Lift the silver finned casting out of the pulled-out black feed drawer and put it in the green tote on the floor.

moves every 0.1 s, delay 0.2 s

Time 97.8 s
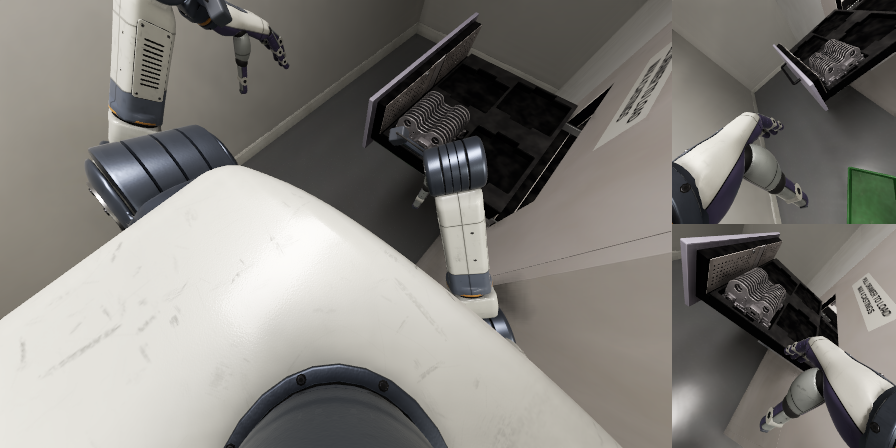C568 R556610318500600500569500573096t515488623i521606624m504606625r487607622l472604602e566613242 L459580374500600500431500427096t515512623i521394624m504394625r487393622l472396602e400588314 E543568

hold
Lt507496501i500497499m500499500
Lt537474501i501491496m500491499r500496499
Lt557443487i503475486m500478495r499487495l497496497
Lt549419467i505470479m500462483r497472485l494491493
Lt509414453i504473478m500465479r496470480l490484486
Lt485440465r496480484l491484485
Lm501491492r498490491l494490489
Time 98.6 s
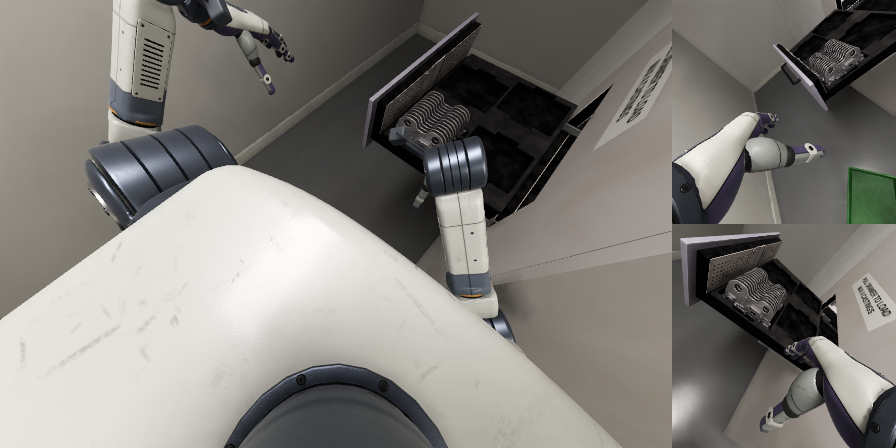C568 R556610318500600500569500573096t515488623i521606624m504606625r487607622l472604602e566613242 L459580374500600500431500427063t579443602i525368609m504361615r485371612l468391600e400588314 E543568

Lt487489493i501495494r499495495
Rt504498500i500499500m500499500r500499500l499502499 Lt492495498i501496496m500499499l499497496
Rt515487495i501500500m500486501r500491501l497504497 Lm500499499l499497497
Rt514482491i501489503m500485501r499486503 Lt498499500i501497496
Rt514483490i500487503m500486500r499486502l497504497 Li500497497m500500499l499498497
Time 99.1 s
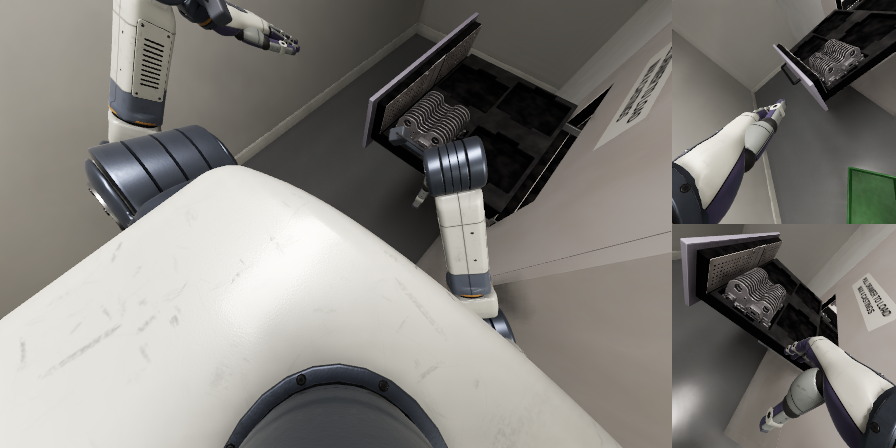C568 R556610318500600500569500573096t518486623i521605624m504605625r487606622l471605602e566613242 L459580374500600500431500427029t556397575i526358599m504347602r482355597l461380589e400588314 E543568

Rt512490493m500486499r500486501 Lt501500500i500499499m500499499l499498497
Ri500494500m500487499r501489500 Lt500500499m500501500l500499499
Rt510498497i500495501m500489500r501491499l499504497 Lt501500500i500499499
Rt512496494i500494500r500494499l499504497 Lt497499500m500500499
Rt513496494i500495500r500495498l499504497 Lt494498500m500498498l500499499
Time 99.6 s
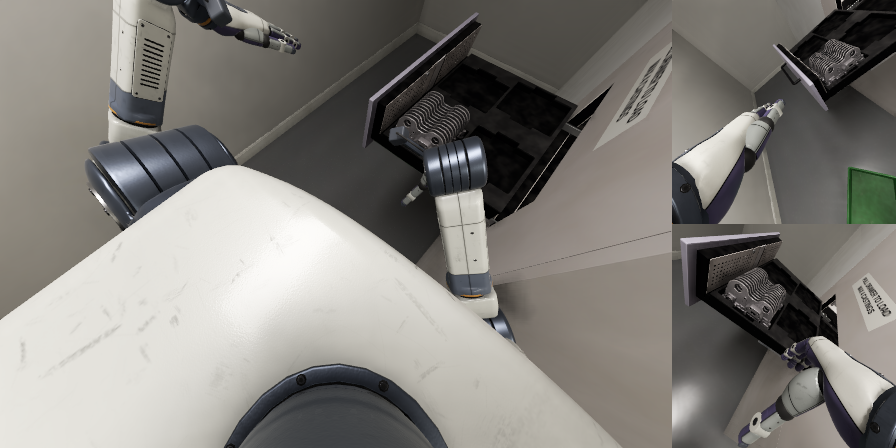C568 R556610318500600500569500573096t539472614i522590627m504580625r487584624l469607601e566613242 L459580374500600500431500427030t557397574i527356597m504346602r482355597l460376584e400588314 E543568

Rt513498494r500496498l499504497 Lt495498500
Rt512499494i500497500r500498499l499504497 Lt498499500
Rt513497491i500496499l499504497 Lt501500500m500498497
Rt513499492l499504497
Rt510501495i500497499l499504497 Lt501500500m500500499
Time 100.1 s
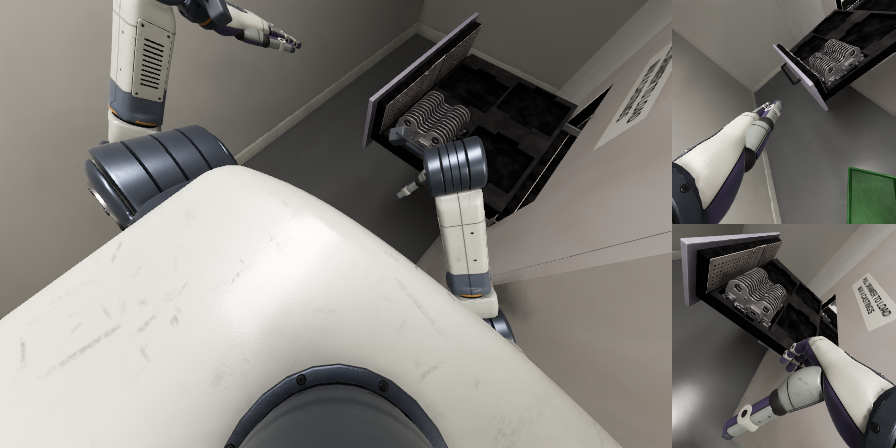C568 R556610318500600500569500573095t560470606i521584627m504576626r487577622l468610599e566613242 L459580374500600500431500427030t553395574i527355595m504346602r482355597l460376584e400588314 E543568

Rt509501495i500496499l499504497 Lt501501500m500501501
R497500501502499501500t512502492i500496499l499504497e505499499
R491500503505497502500t512502490l499503497e515496498 Lt501500500
R482501503508495504500t512502491e529491496 Lt498499500
R476505499508494508500t508502494e540486494 Lt500499500
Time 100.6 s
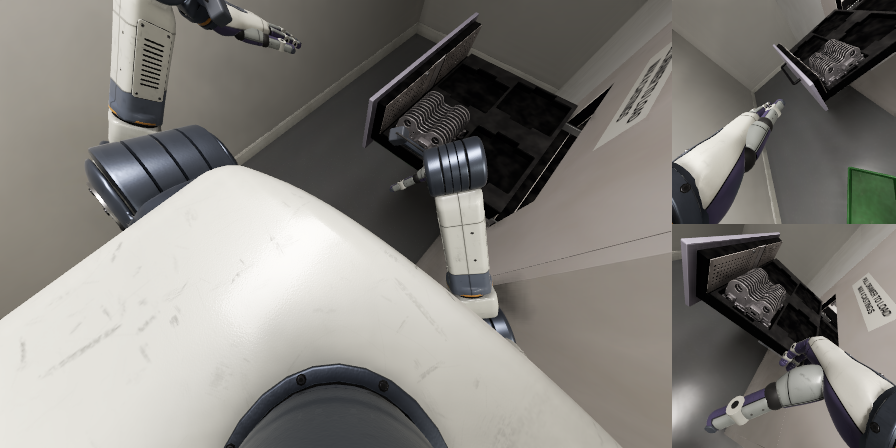C568 R555610318499600502568499573089t579473596i521577626m504576626r487577622l467615594e569613241 L459580374500600500431500427031t556397574i527355595m504346601r482355597l460376584e400588314 E543568

R500500500500500500500t506500495
Rt509500489
Rt510500487 Lt501500500
R500500500t509499486
Rt509502487
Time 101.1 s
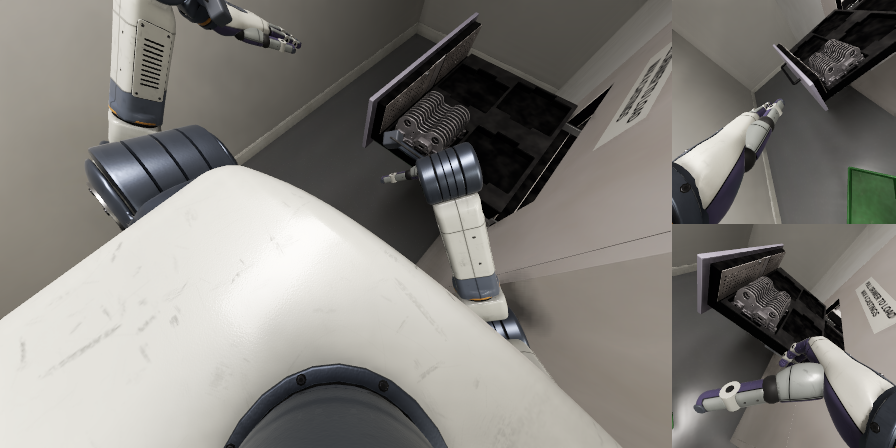C568 R552610319497600506566498575081t595481585i521577625m504576626r487577622l466617593e571612241 L459580374500600500431500427031t556396574i527355595m504346601r482355597l460376584e400588314 E543568

Rt508503488
Rt507504490e495502499 Lt498499500
Rt506504489e486507498
Re478509497
Lt500501500
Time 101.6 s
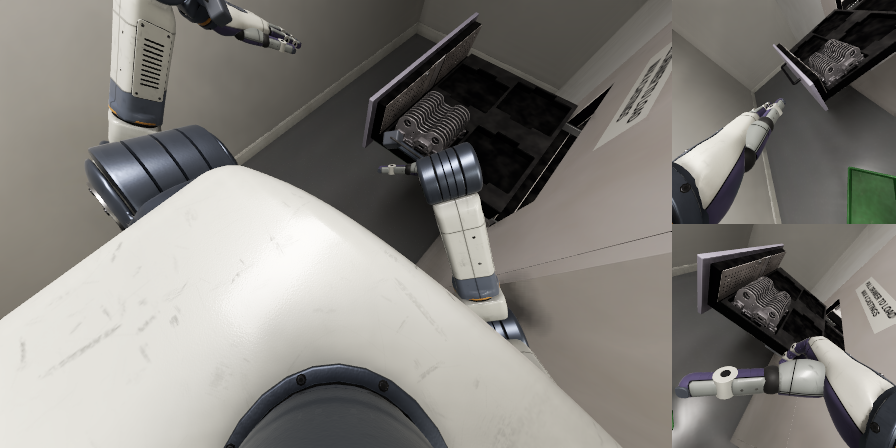C568 R552610319497600506566498575077t609485566i521577625m504576626r487577622l466617593e569613240 L459580374500600500431500427031t556396574i527355595m504346601r482355597l460376584e400588314 E543568

Lt501501500
Lt501500500
hold
hold
hold
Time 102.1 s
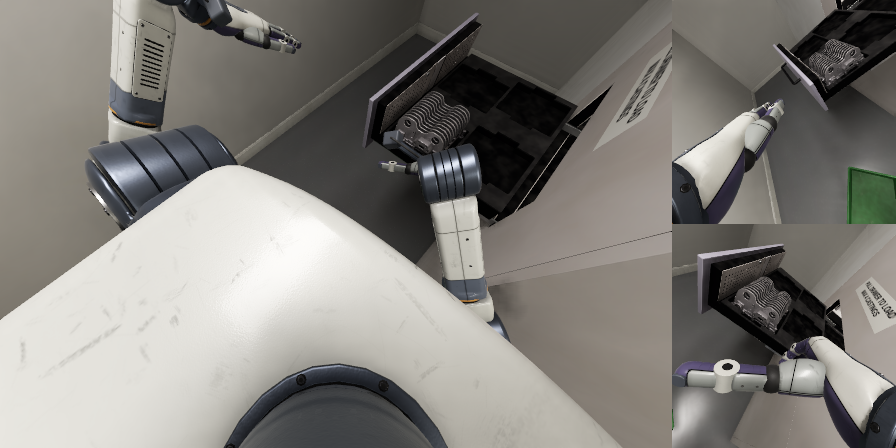C568 R552610319497600506566498575074t612487560i521577625m504576626r487577622l466617593e565615240 L459580374500600500431500427031t556396574i527355595m504346601r482355597l460376584e400588314 E543568

R499512493503504502500e506505487
R500524487505509505500e506512473
R501533483507512507500e500517462
R502532485508513508500e492518462
R502530489508513508500e490516464
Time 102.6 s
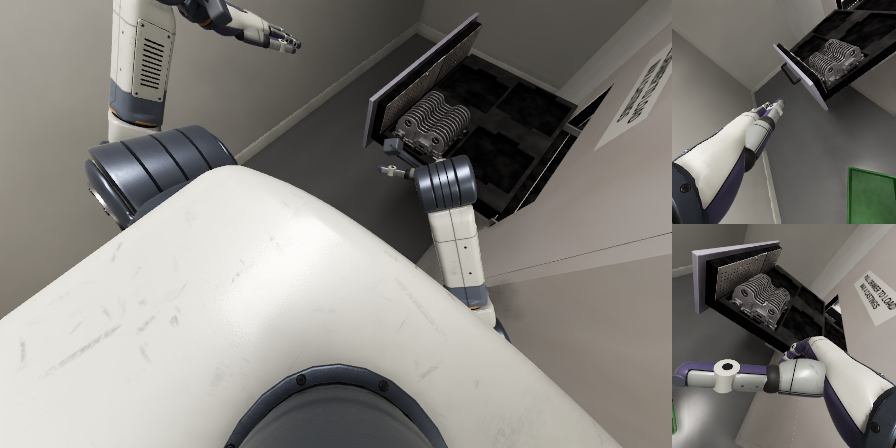C568 R552616316494599510572497570074t612487560i521577625m504576626r487577622l466617593e566618231 L459580374500600500431500427031t556396574i527355595m504346601r482355597l460376584e400588314 E543568

R503527494508514508500
R505523500509514508500
R506520503509514508500
R508517507508514508500
R508513511508513508500
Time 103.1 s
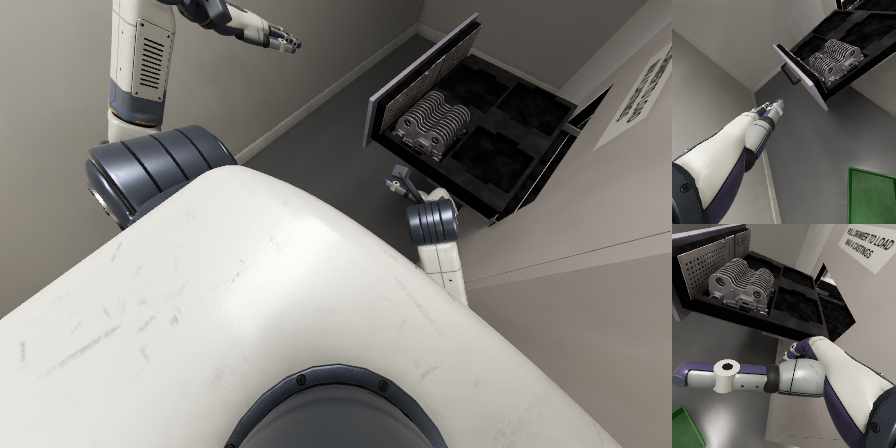C568 R553629313484595527586500551074t612487560i521577625m504576626r487577622l466617593e560624217 L459580374500600500431500427031t556396574i527355595m504346601r482355597l460376584e400588314 E543568

R508509513507511507500
R506506513506509505500
R504503508
R501501503
R500500500500501500500
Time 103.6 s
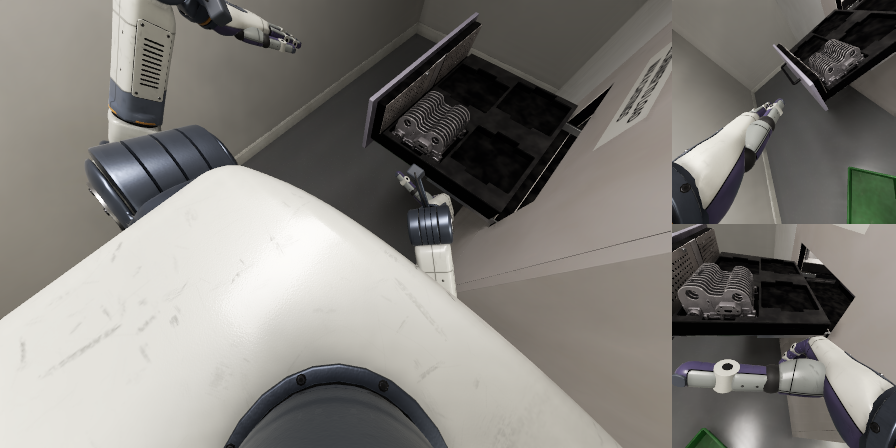C568 R556634319480589542594505534074t612487560i521577625m504576626r487577622l466617593e555625216 L459580374500600500431500427031t556396574i527355595m504346601r482355597l460376584e400588314 E543568

R500500500
R500500500
B500500503
B500500511
B500500523
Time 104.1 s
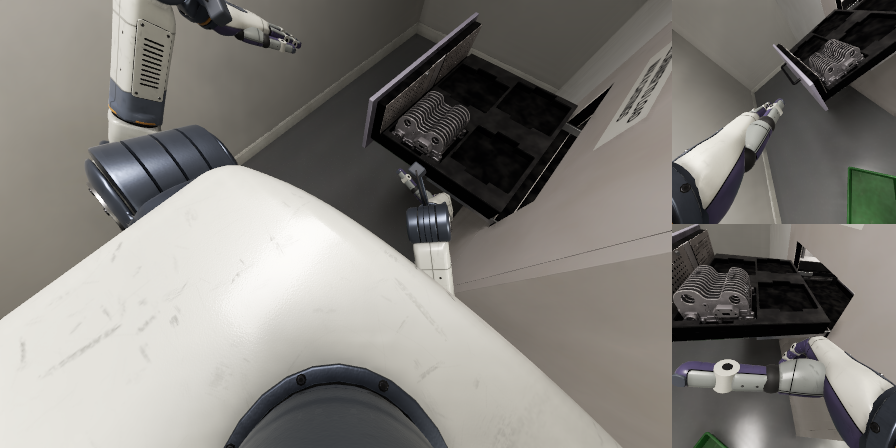C568 R556634320480589542594505533074t612487560i521577625m504576626r487577622l466617593e555625216 L459580374500600500431500427031t556396574i527355595m504346601r482355597l460376584e400588314 E543568

B500500536
B500500548
B500500558
B500500567
B500500573
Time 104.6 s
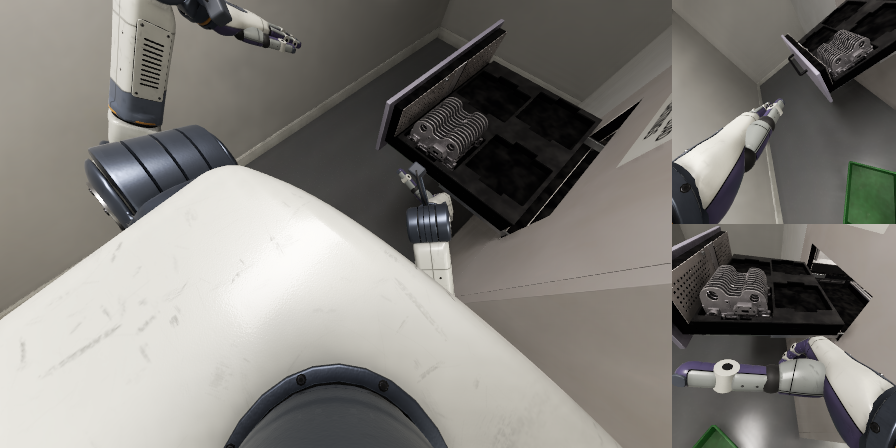C568 R556634320480589542594505533074t612487560i521577625m504576626r487577622l466617593e555625218 L459580374500600500431500427031t556396574i527355595m504346601r482355597l460376584e398588312 E543568

B500500579
B500500581
B500500582
B500500581
B500500577
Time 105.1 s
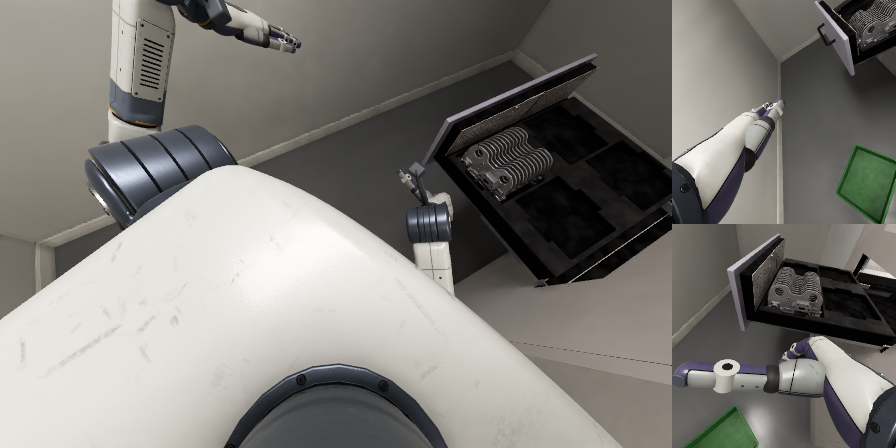C568 R556634320481589542594505533074t612487560i521577625m504576626r487577622l466617593e555625218 L459580374500600500431500427031t556396574i527355595m504346601r482355597l460376584e398588311 E543568

B500500571
B500500564
B500500556
B500500545
B500500533
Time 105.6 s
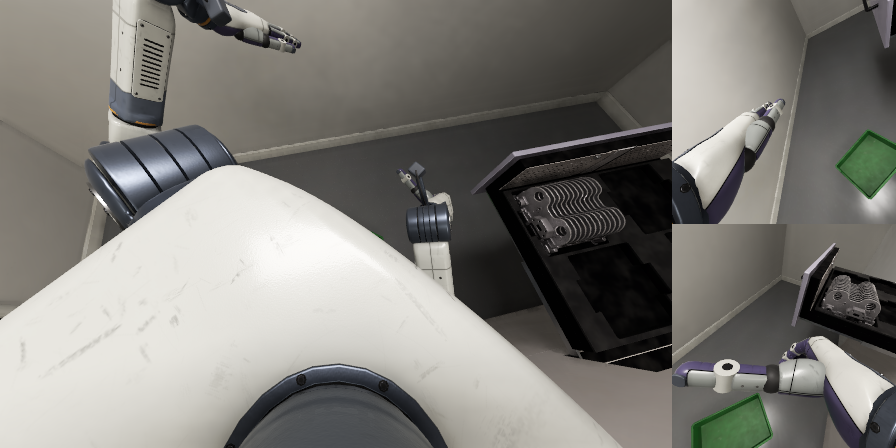C568 R556634320481589542594505533074t612487560i521577625m504576626r487577622l466617593e555625217 L459580374500600500431500427031t556396574i527355595m504346602r482355597l460376584e399588313 E543568

B500500521
hold
hold
hold
hold
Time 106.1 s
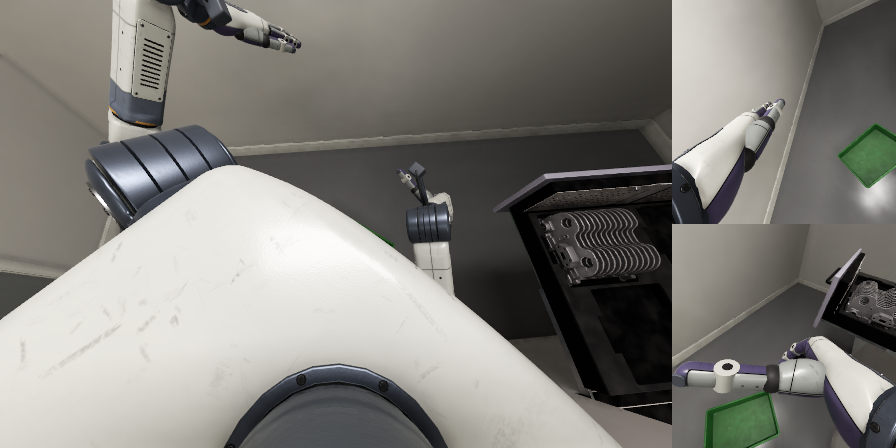C568 R556634320481589542594505533074t612487560i521577625m504576626r487577622l466617593e555625216 L459580374500600500431500427031t556396574i527355595m504346602r482355597l460376584e400588314 E543568

hold
hold
E491497
E467488
E434476
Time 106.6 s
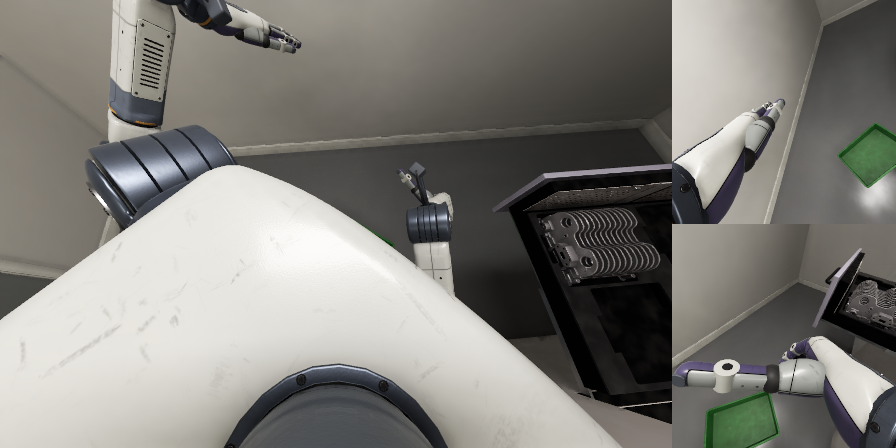C568 R556634320480589542594505533074t612487560i521577625m504576626r487577622l466617593e555625216 L459580374500600500431500427031t556396574i527355595m504346602r482355597l460376584e400588314 E543568

E399464
E372454
E358449
E361450
E378456
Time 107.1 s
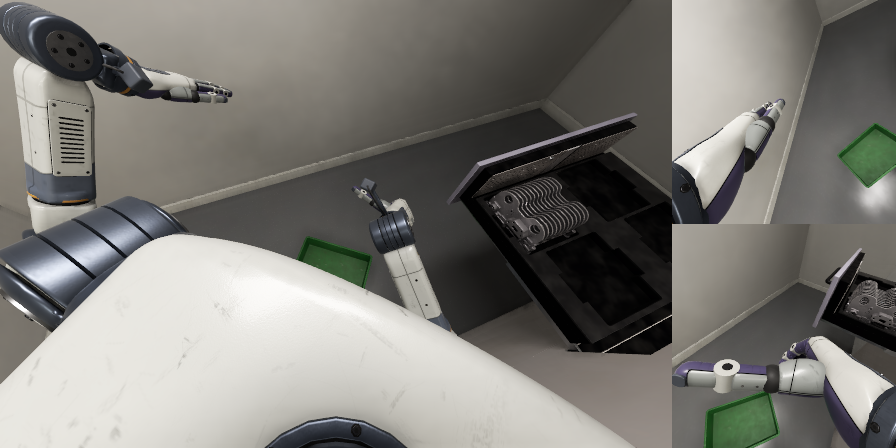C559 R517637332465589530573505568074t612487560i521577625m504576626r487577622l466617593e558628237 L406583342500600500467500406031t556396574i527355595m504346602r482355597l460376584e376590264 E519559

E409468
hold
hold
hold
hold
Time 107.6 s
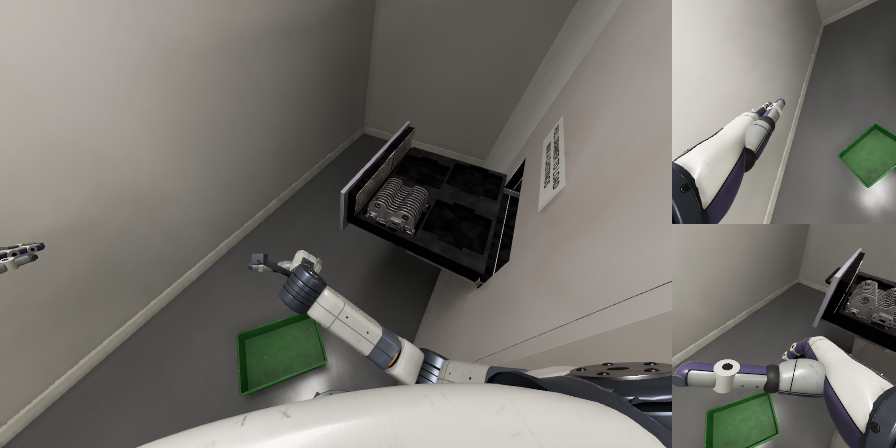C548 R464641324455589509529505596074t612487560i521577625m504576626r487577622l466617593e547632262 L363587277500600500518500402031t556396574i527355595m504346602r482355597l460376584e377594195 E489548

hold
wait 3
L500500502
L499499506502500501500
L498498512504499502500
L497497518505499503500
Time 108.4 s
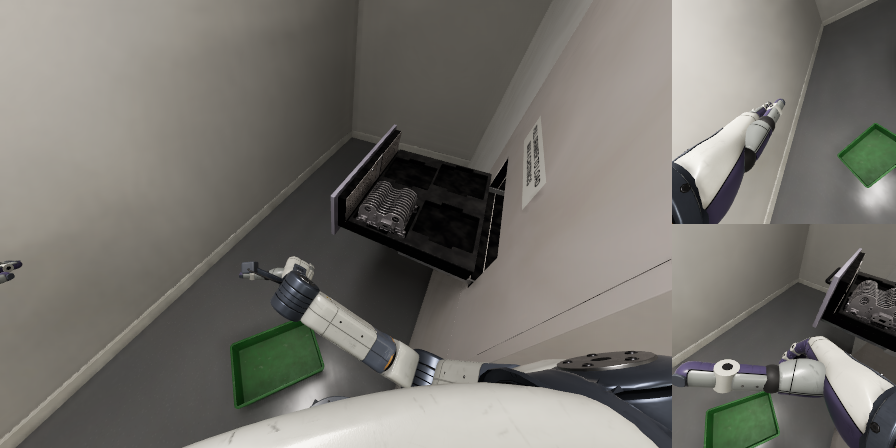C548 R463641323454589508527505596074t612487560i521577625m504576626r487577622l466617593e546632263 L363587276500600501520501402031t556396574i527355595m504346602r482355597l460376584e377594193 E488548

L498496524507499504500e497502511
L497494529509499505500e497504514
L497492534511499505500e497505516
L498489539512499507500e495501517
L499486543514500508500e495501519
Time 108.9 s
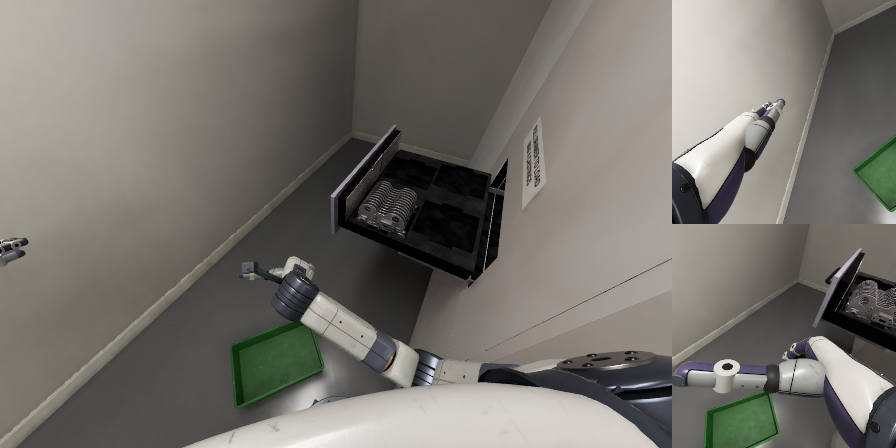C548 R463641323455589508527505596074t612487560i521577625m504576626r487577622l466617593e546632263 L361584288493599513521514403031t556396574i527355595m504346602r482355597l460376584e375594198 E488548

L501483546516500510500e495501520
L503479548518501510500e495500521
L508474550519502512500e495499523
L512469551520504513500e494497525
L517464550522506515500e494496525
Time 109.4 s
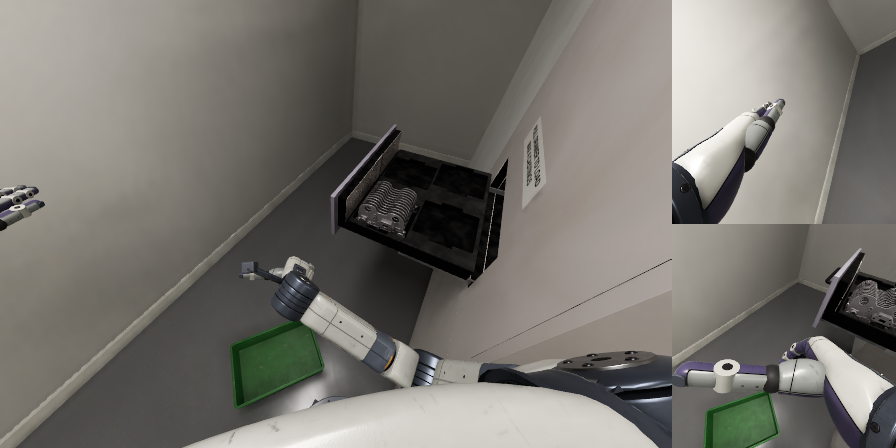C548 R463641323455589508527505596074t612487560i521577625m504576626r487577622l466617593e546632263 L361575312478590539516542411031t556396574i527355595m504346602r482355597l460376584e372594209 E488548

L523461549523508516500e494494525
L530458547524510517500e494492525
L537456543524511518500e494490525
L541452538524513520500e493487525
L543447531525513523500e492483524
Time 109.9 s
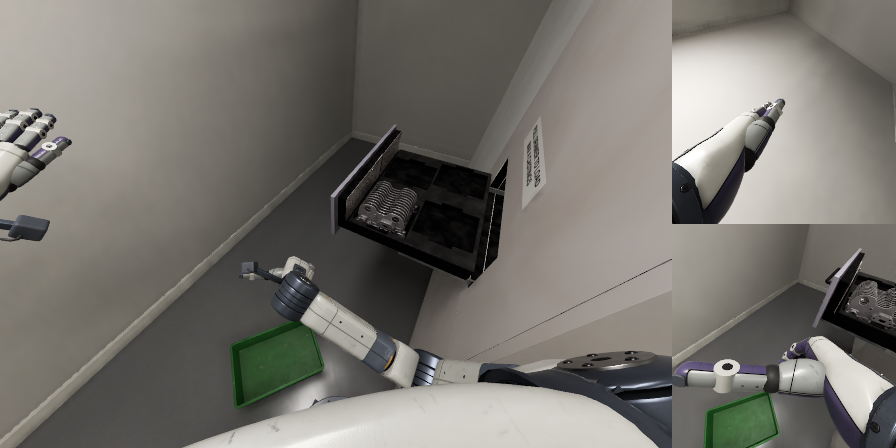C548 R463641323455589508527505596074t612487560i521577625m504576626r487577622l466617593e546632263 L373554337465561571489573432031t556396574i527355595m504346602r482355597l460376584e368589221 E488548

L541443524525513526500e491478522
L540443517524512528500e490474519
L538448510522512530500e491472516
L538457505519512531500e491471511
L539466502516512532500e492471509
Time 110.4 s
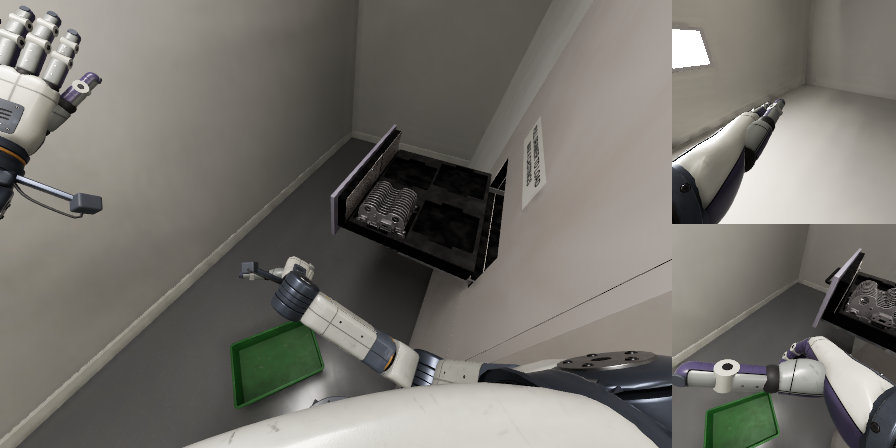C548 R463641323455589508527505596074t612487560i521577625m504576626r487577622l466617593e546632263 L393526349466512593444577470031t556396574i527355595m504346602r482355597l460376584e364578232 E488548

L538476500513511533500e493470507
L534487499509511533500
L528498498506510533500
L521506498503508532500e496476499
L514513498500506531500e496478495
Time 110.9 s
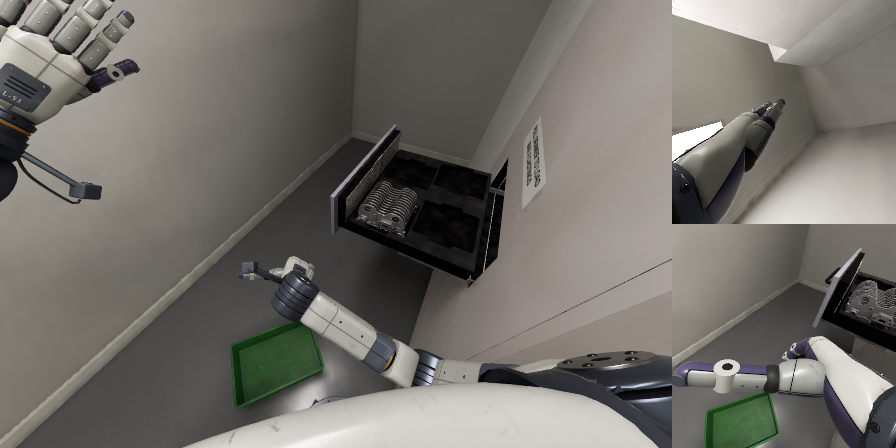C548 R462641323454589508527505596074t612487560i521577625m504576626r487577622l466617593e546632263 L411514349487479597408538496031t556396574i527355595m504346602r482355597l460376584e360564234 E488548

L507518499498504529500
L500521500496503528500
L494524500495502525500
L488524499493500523500
L485524499493499521500
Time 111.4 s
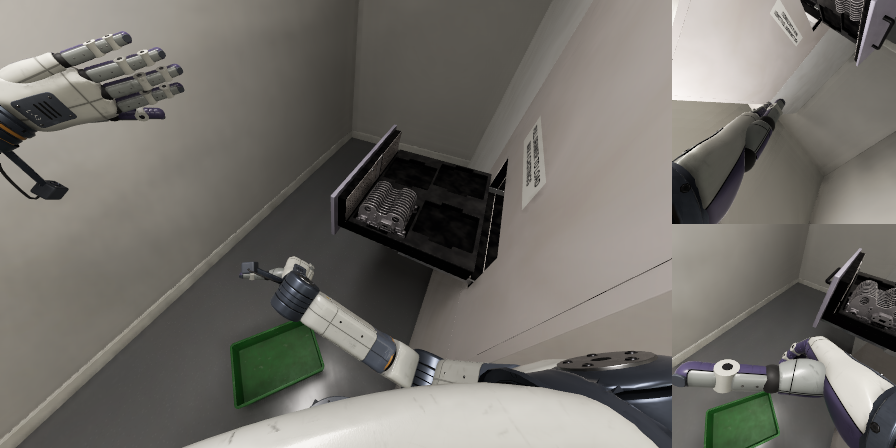C548 R463641323454589508527505596074t612487560i521577625m504576626r487577622l466617593e546632263 L414523349505480598401490503031t556396574i527355595m504346602r482355597l460376584e359554232 E488548

L483520499493497518500e498488492
L483519499494497515500e499489493
Re501499499 L484516498494497513500e499490493
L486513498495498510500e499495495
L488509498496498507500e500497497
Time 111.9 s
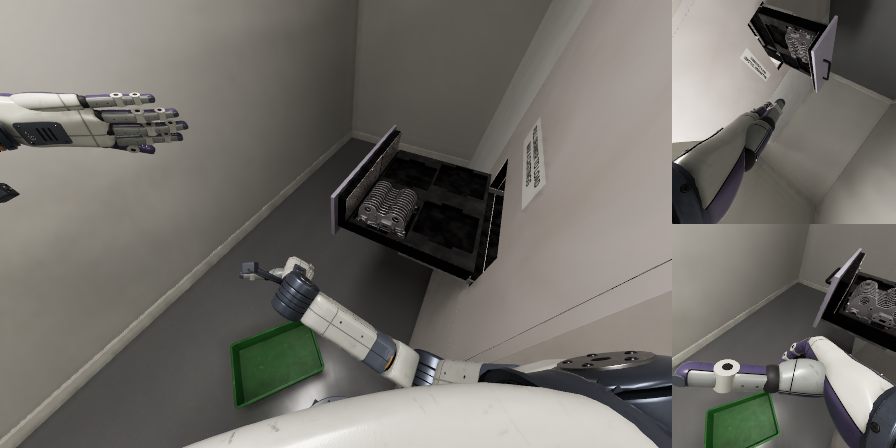C548 R463641323454589508527505596074t612487560i521577625m504576626r487577622l466617593e547632263 L407535348506492600408461502031t556396574i527355595m504346602r482355597l460376584e358550228 E488548

Re500501500 L492506499497498505500e500497498
L495504500
hold
hold
hold
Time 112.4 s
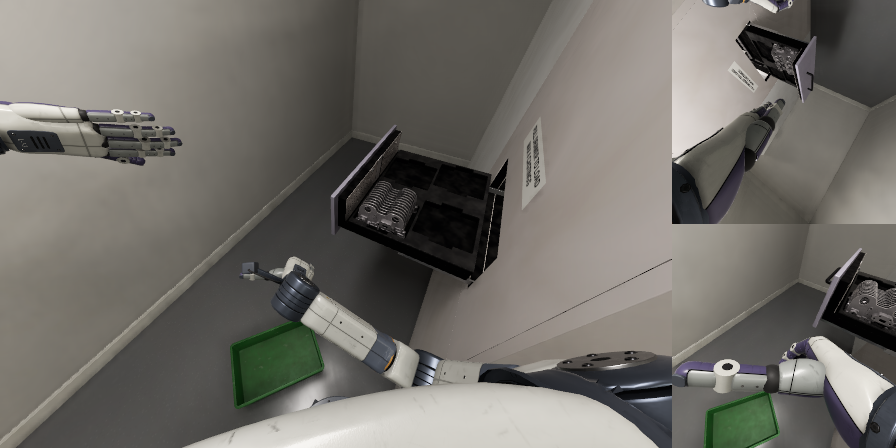C548 R463641323454589508527505596074t612487560i521577625m504576626r487577622l466617593e546632263 L403537348504497600411453502031t556396574i527355595m504346602r482355597l460376584e358548227 E488548

R500500501
R501499506501500499500
R502497516503500498500
R505494530506500496500
R508491544509501494500e496495521
R512486558512501492500e494492527
R515479570514502490500e493489533
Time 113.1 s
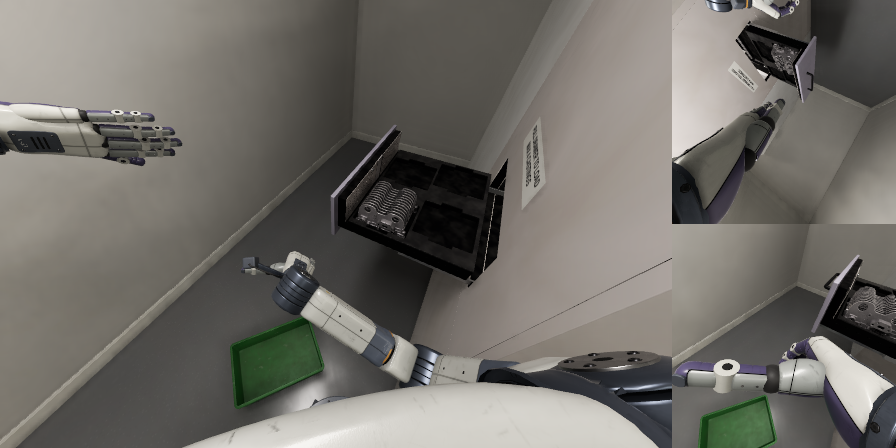C548 R464639332458590513527499596074t612487560i521577625m504576626r487577622l466617593e546630269 L403537348504497600411454502031t556396574i527355595m504346602r482355597l460376584e358549227 E488548

R520470581516502488500e493483540
R526462587517503487500e492479543
R532453592517503485500e492474545
R538444593517504484500e492469547
R543433594517505483500e492463548
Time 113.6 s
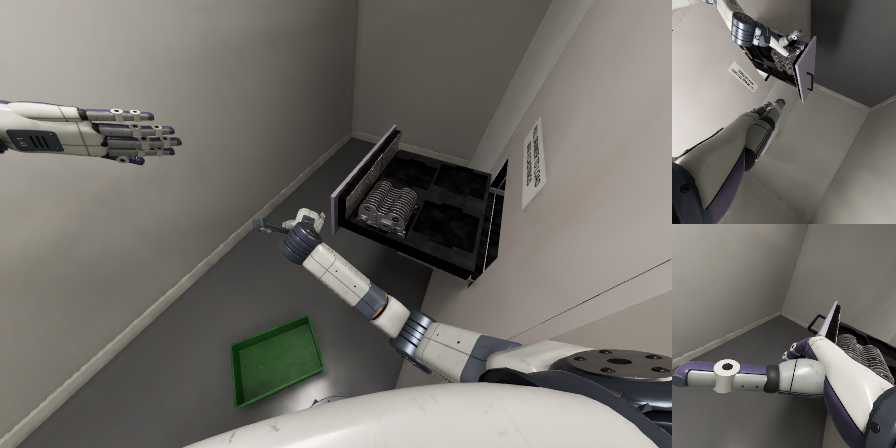C548 R474625370476590537528470591074t612487560i521577625m504576626r487577622l466617593e542621288 L403537348503497600411454501031t556396574i527355595m504346602r482355597l460376584e358548227 E488548

R548425590516506483500e493458548
R552418584514506483500e493453546
R555414575513506484500e494450542
R555413565511506484500e495447537
R554414555510506485500e496446533
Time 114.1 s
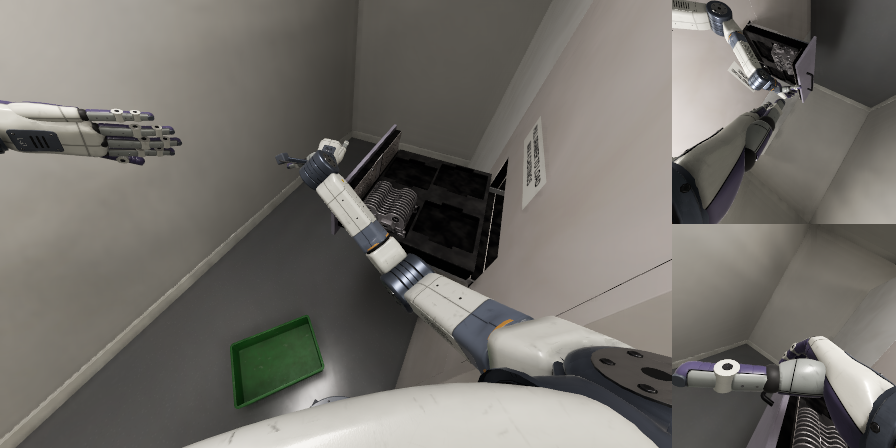C548 R498590414505581558522442578074t612487560i521577625m504576626r487577622l466617593e538600311 L403537348503497600411454501031t556396574i527355595m504346602r482355597l460376584e358548227 E488548

R551415545508505486500e497445528
R546421536506504487500e498446523
R541426528505503488500e498448517
R536433521504502489500e499451514
R530441515504501491500e500457510
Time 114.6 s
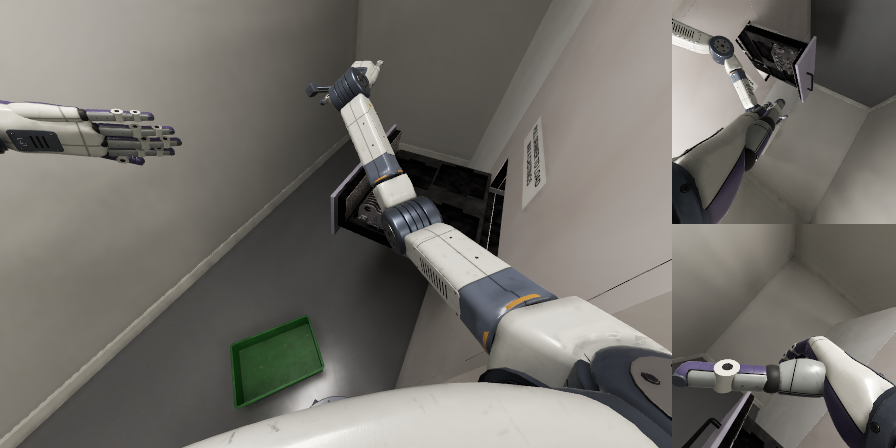C548 R524549439528569567512428569074t612487560i521577625m504576626r487577622l466617593e537573324 L403537348503497600411454501031t556396574i527355595m504346602r482355597l460376584e358548227 E488548

R524450511503501492500e501462507
R519458508502500493500e500467504
R514467505502500495500e500474503
R509475503502500496500e502482501
R505486501e502490501
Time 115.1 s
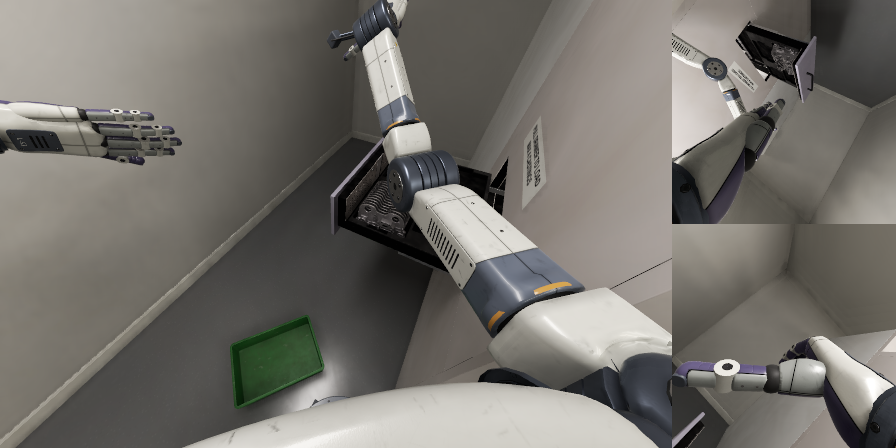C548 R537523445538561569503425566074t612487560i521577625m504576626r487577622l466617593e537554328 L403537348504497600411454502031t556396574i527355595m504346602r482355597l460376584e358548227 E488548

R503492501e501494500
Re498498499
R500500500
hold
hold
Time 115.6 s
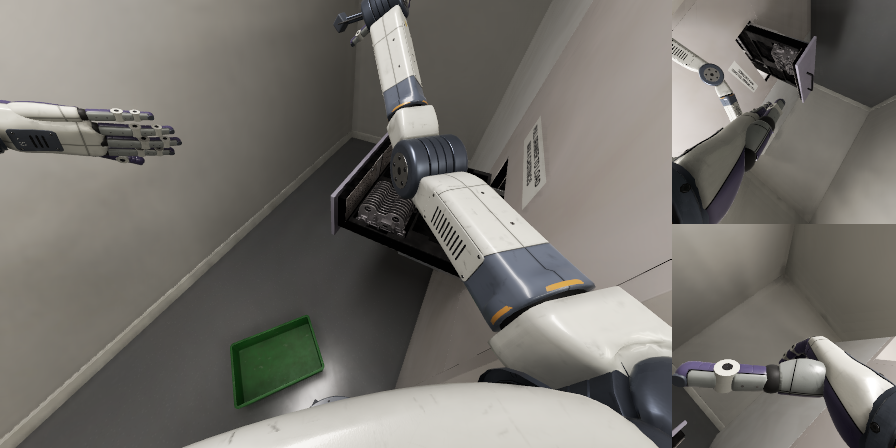C548 R539518446540559570501424564074t612487560i521577625m504576626r487577622l466617593e536551328 L403538348504497600411454502031t556396574i527355595m504346602r482355597l460376584e358548227 E488548

hold
R501505499498500501500 L509502503500501501500
R502510497496500503500 L520504506501502503500
R504516495494501506500 L532508509501503505500
R506520494493501508500 L539510511502504507500
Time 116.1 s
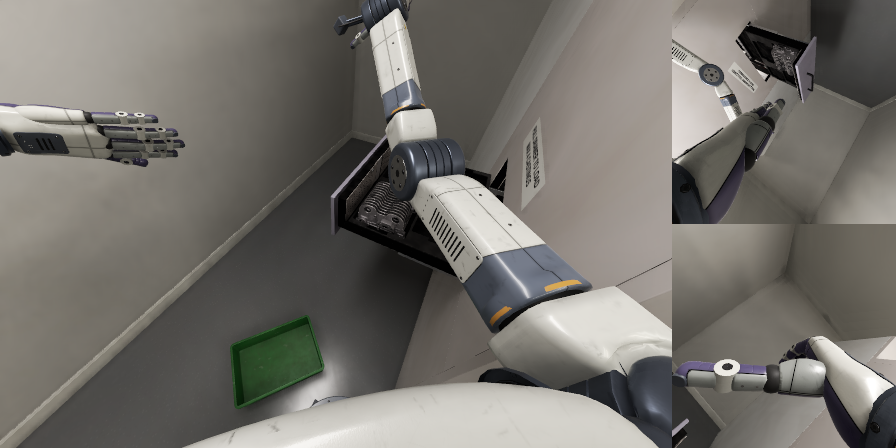C548 R540520445539562568502425566074t612487560i521577625m504576626r487577622l466617593e537553328 L407539349505496600412452503031t556396574i527355595m504346602r482355597l460376584e359549229 E488548

R508524493491502509500 L546512514502505508500
R508527493490502510500 L550513515502505509500
R508527492490502510500 L551513516502505509500
R508529491490502511500 L552513515502506509500e512495540
R508528491490502511500 L552513515502506508500e514492540
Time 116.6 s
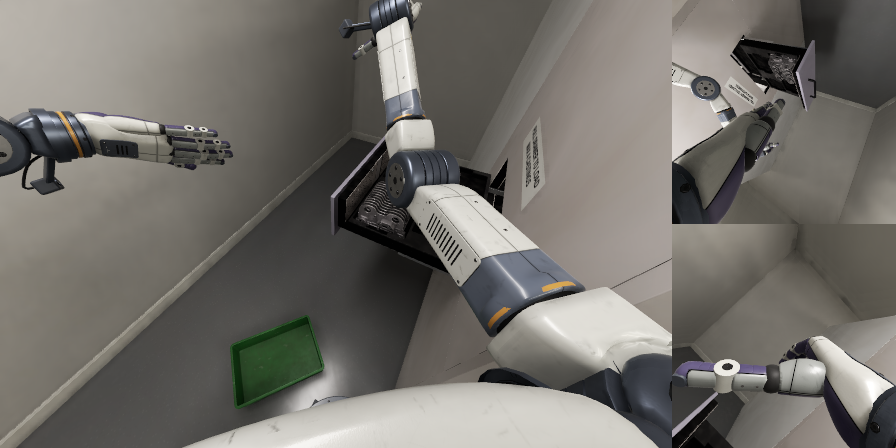C548 R543532441530576557515437576074t612487560i521577625m504576626r487577622l466617593e536557327 L429544356513494599420440507031t556396574i527355595m504346602r482355597l460376584e361548244 E488548

R508528492489502510500 L552513515502505508500
R508527492489502510500 L552513516502505509500
R508529492489502510500 L552514516502506509500
R509529492490503511500 L552513516502506509500
R509528492490502511500 L552513515502505509500e528498541
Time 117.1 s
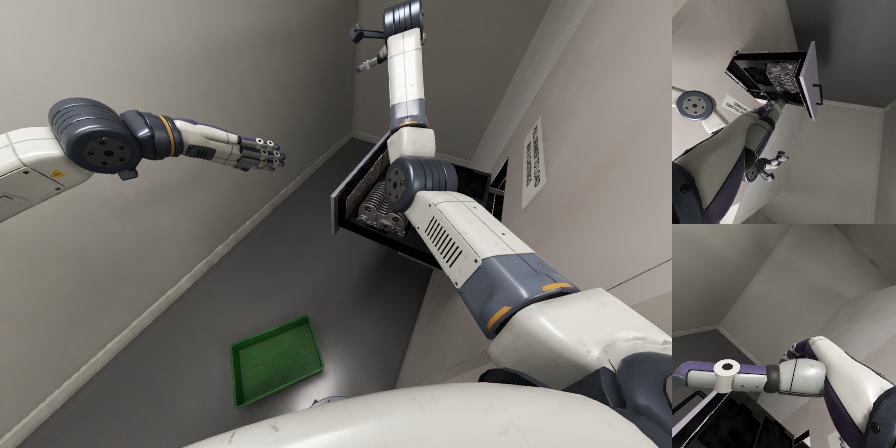C548 R546546436517589542527455585074t612487560i521577625m504576626r487577622l466617593e537561327 L455550363523493597431429512031t556396574i527355595m504346602r482355597l460376584e370545265 E488548

R509527491490502510500 L552513515502505509500e533496541
R509528491490502510500 L553514515502505509500e535496539
R508530491489502510500 L553514516501506509500e537499537
R508528492489502511500 L553512516502506508500e540497535
R509528492490502510500 L551513516502505508500e542497532
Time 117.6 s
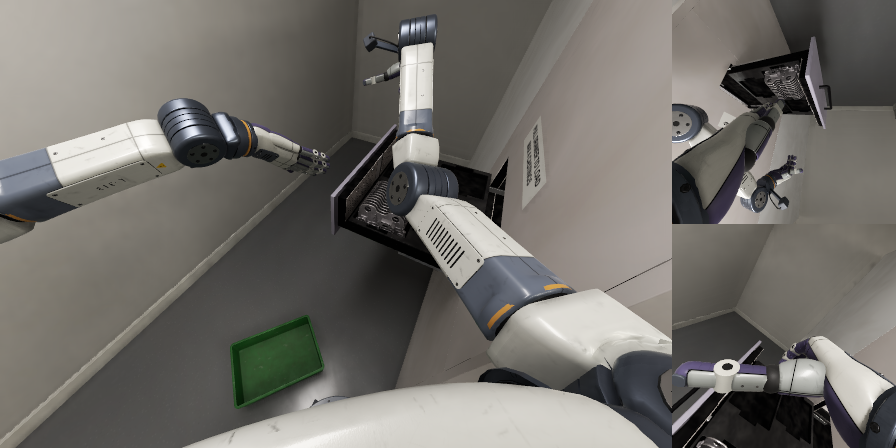C548 R550561432501597525537476590074t612487560i521577625m504576626r487577622l466617593e538564327 L482557371533494594444419515031t556396574i527355595m504346602r482355597l460376584e387544285 E488548

R509529492490502510500 L552513515502505509500e545495530
R509529492490502510500 L552513515502505509500e548496528
R509529492490502511500 L553513516502506509500e550496525
R509530491489502511500 L554514516502506509500e552498522
R509529492490502510500 L552513516502505509500e552499518
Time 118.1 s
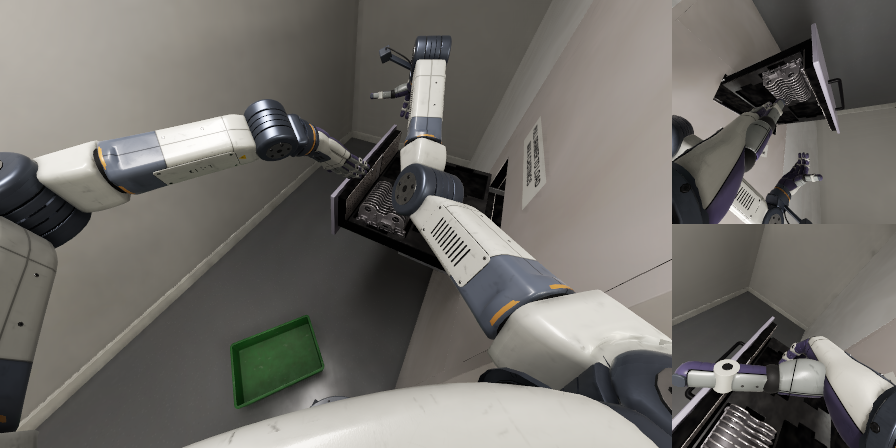C548 R553575427484598509542499591074t612487560i521577625m504576626r487577622l466617593e542565327 L508564379542496590458411516031t556396574i527355595m504346602r482355597l460376584e409543299 E488548

R508527493491502509500 L548512514502505508500e549500514
R507523493492502508500 L540510512501504507500e544500510
R505518494493501507500 L531508509501503505500e535499506
R504512496495501505500 L523506507501502504500
R501506498 L512503504
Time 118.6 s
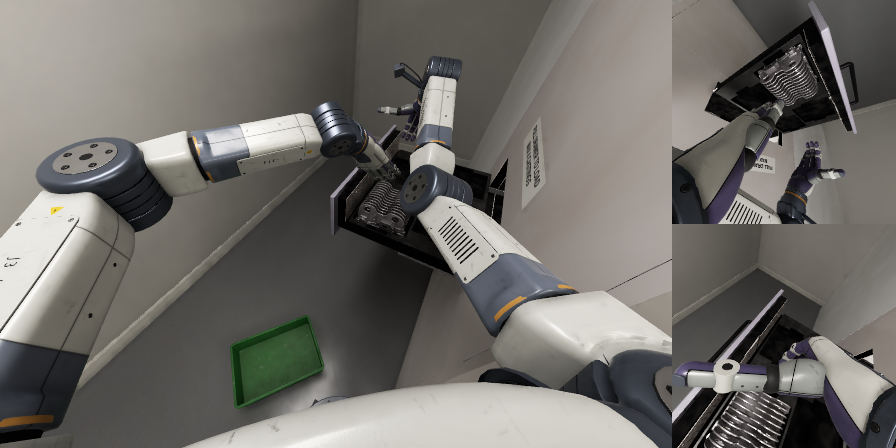C548 R556588423469595495543519588074t612487560i521577625m504576626r487577622l466617593e546566327 L530569385549500587471406516031t556396574i527355595m504346602r482355597l460376584e432543306 E488548

L504501501500501501500
hold
R499500500
hold
R501502500 L501501500
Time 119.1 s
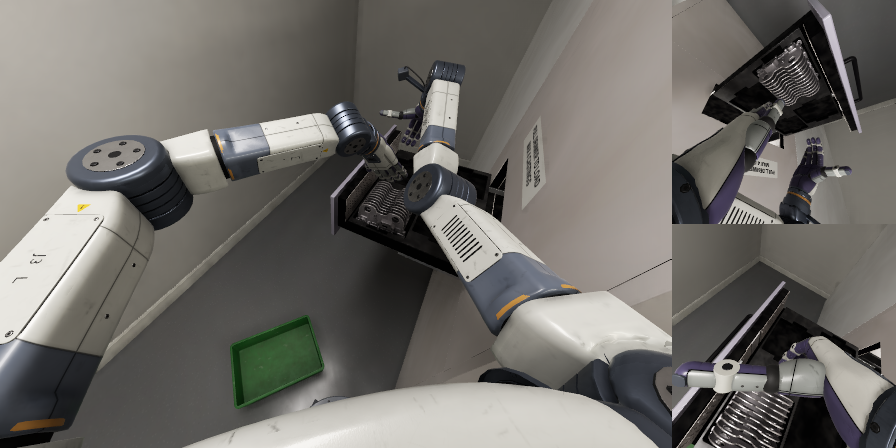C548 R557589422467594493543522587074t612487560i521577625m504576626r487577622l466617593e548566328 L533570386551500586473405516031t556396574i527355595m504346602r482355597l460376584e436542306 E488548

R501507500e501508500 L501507500e500507500
R500515500e501516500 L500515500e500515500
R500523500e500523500 L499523500e500522500
R500528501e499526500 L499527501e500526500
R500529500e500527499 L500530501e500528500
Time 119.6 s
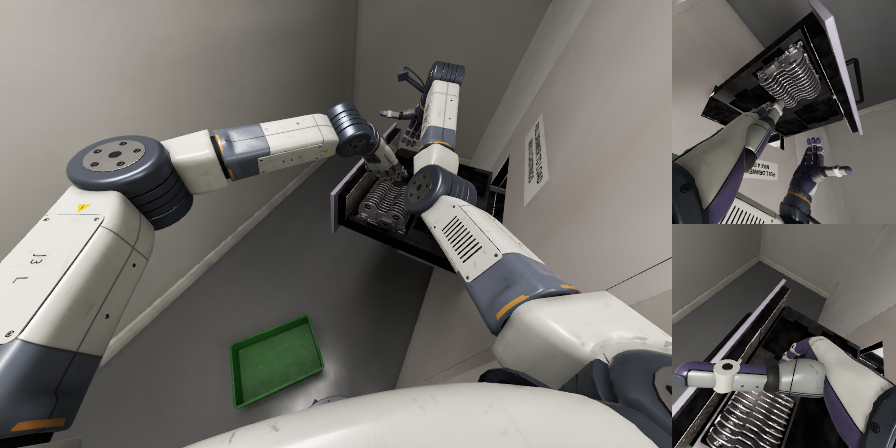C548 R557590422467594493543522587074t612487560i521577625m504576626r487577622l466617593e548567328 L533570386551500586473405516031t556396574i527355595m504346602r482355597l460376584e436542306 E488548

R500525500e500523499 L500525500e500524500
R500519500e500519500 L501519500e500519500
R500519500e500519500 L500518499e500519500
R499519499e500520500 L500520499e501521499
R500519500e500519500 L500519500e500519500
